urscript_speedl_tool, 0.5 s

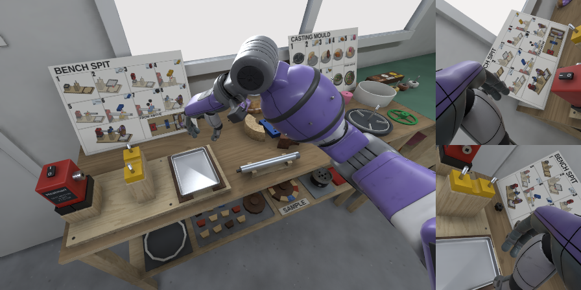R -34 311 346, 5 99 13, -93 -1 37, 35, tips 15 22 124, 23 73 125, 6 72 125, -10 40 66. L -465 241 195, -24 91 35, -35 26 -90, 89, tips 15 5 124, 21 -98 126, 4 -99 125, -13 -99 122. Base. Head -22 45. Camera 493, 0 71 70, 100 0 0

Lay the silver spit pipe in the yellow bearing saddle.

speedl(in_tool([-0.094, -0.162, 0.091, 0.07, 0.12, 0.74]), a=5) # right
rq_move(153) # right
set_thumb([-0.002, -0.017, 0.002]) # right
set_index([0.000, 0.009, 0.000]) # right
set_middle([0.000, 0.007, 0.002]) # right
set_ring([0.000, -0.001, 0.005]) # right
speedl(in_tool([0.000, 0.000, 0.000, 0.00, 0.00, 0.00]), a=5) # left
rq_move(19) # left
set_thumb([0.000, 0.000, 0.000]) # left
set_index([0.000, 0.000, 0.000]) # left
set_middle([0.000, 0.000, 0.000]) # left
set_ring([0.000, 0.000, 0.000]) # left
set_base([0.000, 0.000, 0.000])
set_head([0.00, 0.00])
